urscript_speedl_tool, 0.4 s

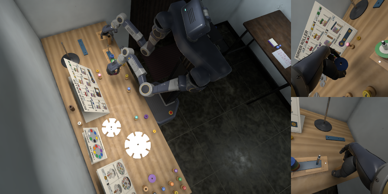R -163 1273 988, -2 98 -17, -99 -1 11, 47, tips 15 4 124, 15 89 125, 6 43 74, -9 40 66, -21 39 59. L -91 1263 660, 5 97 -24, 98 1 20, 32, tips 15 -14 124, 16 -78 125, 6 -45 62, -10 -42 56, -22 -41 51. Base. Camera 1393, 12 93 35, 99 -13 0

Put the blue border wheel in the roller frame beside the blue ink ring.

speedl(in_tool([0.000, 0.000, 0.000, 0.00, 0.00, 0.00]), a=5) # right
rq_move(129) # right
set_thumb([0.000, 0.000, 0.000]) # right
set_index([0.000, 0.000, 0.000]) # right
set_middle([0.000, 0.000, 0.000]) # right
set_ring([0.000, 0.000, 0.000]) # right
set_little([0.000, 0.000, 0.000]) # right
speedl(in_tool([0.131, 0.015, -0.071, -0.01, 0.69, -0.08]), a=5) # left
rq_move(210) # left
set_thumb([0.000, 0.000, 0.000]) # left
set_index([0.000, 0.000, 0.000]) # left
set_middle([0.000, 0.000, 0.000]) # left
set_ring([0.000, 0.000, 0.000]) # left
set_little([0.000, 0.000, 0.000]) # left
set_base([0.000, 0.000, 0.000])
